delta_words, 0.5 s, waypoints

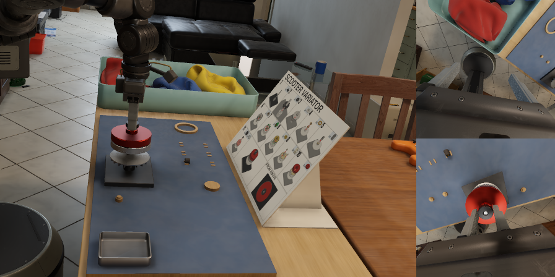R -124 467 1116, 1 100 2, 6 2 -100, 33. L -319 299 1624, 0 100 0, 52 0 -85, 110. Base. Camera 623, 5 40 92, 99 -13 0

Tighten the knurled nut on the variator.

R right 0 cw 2 close 9 L right 0 B500500500
